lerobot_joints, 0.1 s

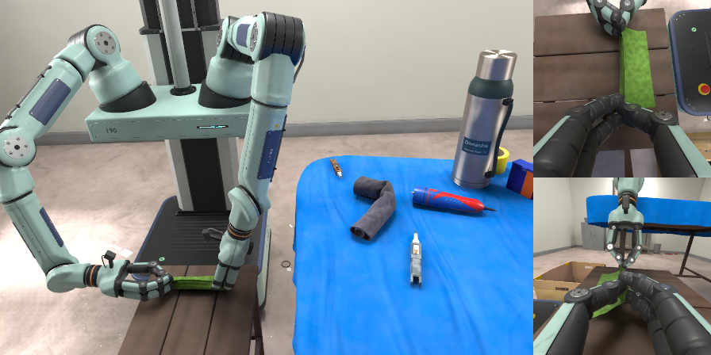R joints 25 100 1 69 37 81 -102, 506 17 492, -1 99 -10, 100 1 0, 0, tips 0 -4 175, 15 3 177, -15 5 178. L joints 13 68 -4 105 24 9 -43, 507 174 488, -1 -34 -94, -100 0 1, 0, tips 0 1 175, 15 -6 178, -15 2 175. Torso joints 405. Camera 1281 391 1277, -85 -8 -52, -6 100 -7
{"right_j1.pos": 24.9, "right_j2.pos": 100.2, "right_j3.pos": 1.1, "right_j4.pos": 69.2, "right_j5.pos": 36.9, "right_j6.pos": 80.6, "right_j7.pos": -102.1, "right_grip.pos": 0, "right_thumb_x.pos": 0.0, "right_thumb_y.pos": -3.9, "right_thumb_z.pos": 175.4, "right_index_x.pos": 15.2, "right_index_y.pos": 2.8, "right_index_z.pos": 177.2, "right_middle_x.pos": -15.2, "right_middle_y.pos": 4.9, "right_middle_z.pos": 178.3, "left_j1.pos": 13.2, "left_j2.pos": 67.9, "left_j3.pos": -3.9, "left_j4.pos": 105.3, "left_j5.pos": 24.5, "left_j6.pos": 9.2, "left_j7.pos": -43.4, "left_grip.pos": 0, "left_thumb_x.pos": 0.0, "left_thumb_y.pos": 1.5, "left_thumb_z.pos": 175.0, "left_index_x.pos": 15.2, "left_index_y.pos": -5.6, "left_index_z.pos": 178.4, "left_middle_x.pos": -15.2, "left_middle_y.pos": 2.3, "left_middle_z.pos": 175.3, "t1.pos": 404.6}

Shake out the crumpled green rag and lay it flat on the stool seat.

{"right_j1.pos": 23.9, "right_j2.pos": 103.0, "right_j3.pos": 0.9, "right_j4.pos": 61.6, "right_j5.pos": 35.6, "right_j6.pos": 83.3, "right_j7.pos": -98.7, "right_grip.pos": 0, "right_thumb_x.pos": 0.0, "right_thumb_y.pos": 21.4, "right_thumb_z.pos": 160.4, "right_index_x.pos": 15.2, "right_index_y.pos": -17.5, "right_index_z.pos": 165.9, "right_middle_x.pos": -15.2, "right_middle_y.pos": -17.4, "right_middle_z.pos": 165.9, "left_j1.pos": 11.7, "left_j2.pos": 70.2, "left_j3.pos": -5.4, "left_j4.pos": 99.9, "left_j5.pos": 23.5, "left_j6.pos": 13.0, "left_j7.pos": -43.0, "left_grip.pos": 0, "left_thumb_x.pos": 0.0, "left_thumb_y.pos": -23.2, "left_thumb_z.pos": 159.3, "left_index_x.pos": 15.2, "left_index_y.pos": 16.4, "left_index_z.pos": 165.7, "left_middle_x.pos": -15.2, "left_middle_y.pos": 17.1, "left_middle_z.pos": 167.2, "t1.pos": 404.7}
